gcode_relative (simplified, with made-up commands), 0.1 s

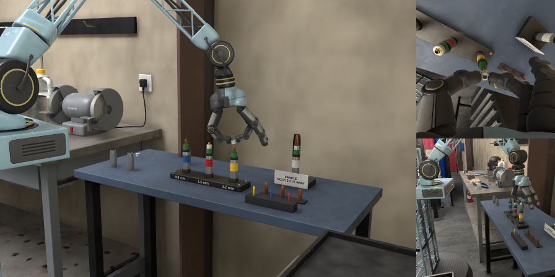R 671 -235 153, 10 -12 -99, 62 -77 16, 11, tips 0 -20 158, 30 95 176, 0 15 159, -30 95 176. Camera -339 -1160 449, 68 70 -20, 72 -69 0

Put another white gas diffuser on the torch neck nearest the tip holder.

G91 G1 X-0.2 Y-0.4 Z-2.3 A0.0 B0.0 C0.0 S0.0
